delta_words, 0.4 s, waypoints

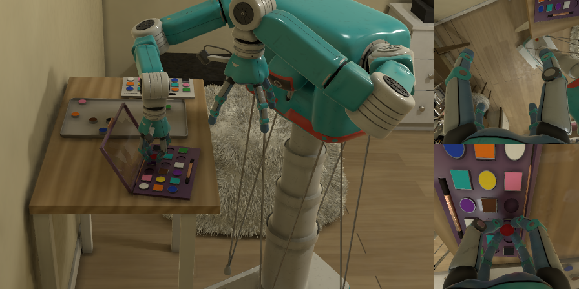R -119 872 1360, 0 100 0, -66 0 75, 22, tips 0 -17 123, 18 0 123, 0 19 123, -18 0 123. L 86 553 1045, 0 100 0, -54 0 84, 126, tips 0 73 123, 73 0 123, 0 -73 123, -73 0 123. Base. Camera 911, 3 52 85, 100 -6 0

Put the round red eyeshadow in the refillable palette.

R left 9 down 15 near 29 cw 1 close 14t500503499i495500499m500495498r504500499 L up 1 B499500500
